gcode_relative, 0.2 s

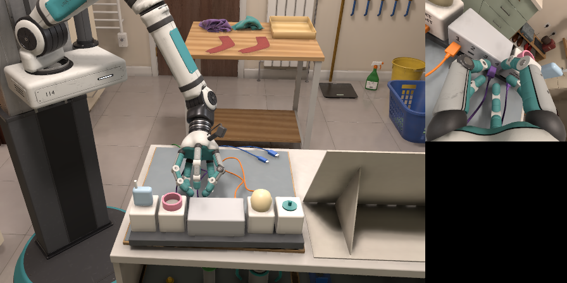R 684 81 934, 62 -59 -52, -77 -58 -26, 43, tips 0 -30 147, 27 -9 146, 17 23 146, -18 24 146, -29 -10 146. Base. Camera 1299 -415 1560, -63 56 -53, 67 75 0

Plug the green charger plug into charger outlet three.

G91 G1 X-8.1 Y7.4 Z10.7 A0.0 B0.0 C0.0 S44.7
M100 (little) 1.3 0.3 0.0
